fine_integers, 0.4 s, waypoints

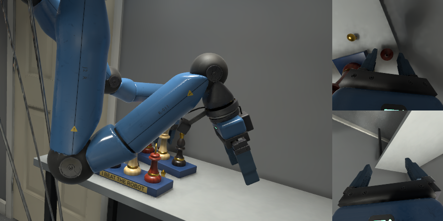R 375 -358 223, 41 -20 -89, 49 87 3, 94. L 655 327 53, 5 24 -97, 98 -22 0, 57. Base. Camera -178 -814 467, 58 79 -19, 81 -57 10
37530,-35806,22306,6861,25816,-1236,9400,65459,32716,5324,-23227,-18523,-2841,5669,0,0,0

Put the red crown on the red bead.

37512,-35832,22323,6860,25816,-1235,9400,65315,32503,2498,-23258,-18516,-2878,5669,17,-2,0
